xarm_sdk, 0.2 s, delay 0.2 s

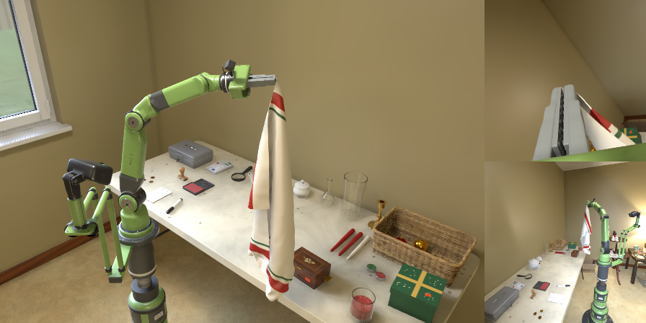R 513 -139 829, 96 -25 12, -19 -90 -39, 2. Camera 363 -1301 1153, 3 89 -45, 100 -4 0
arm.set_servo_cartesian([513.0, -138.5, 828.8, -73.2, -65.8, -120.2])
arm.set_gripper_position(14)

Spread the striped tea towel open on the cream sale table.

arm.set_servo_cartesian([512.8, -138.4, 829.0, -73.1, -65.8, -120.3])
arm.set_gripper_position(26)
